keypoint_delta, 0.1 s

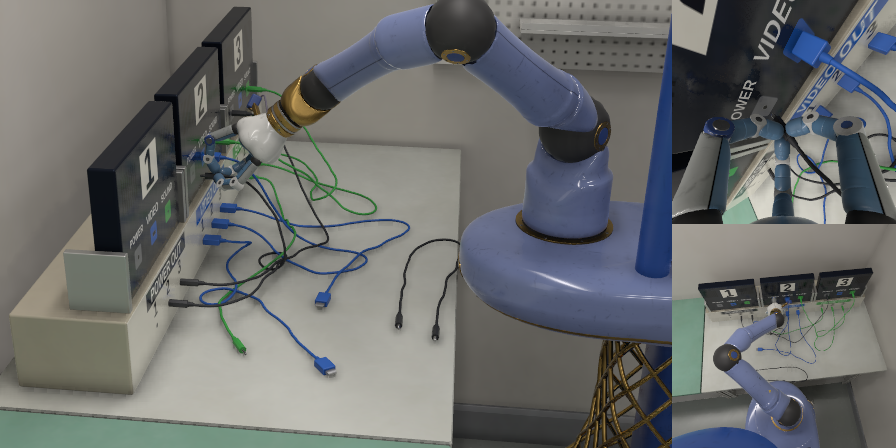R -202 678 1644, -74 67 9, 66 74 -8, 7, tips 0 -10 129, 11 5 132, -12 5 132. Base. Camera 1645, 0 42 91, 100 -1 0

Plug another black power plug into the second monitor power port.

R500500500505505498496495500t500500502i481495484m519496484 B500500500
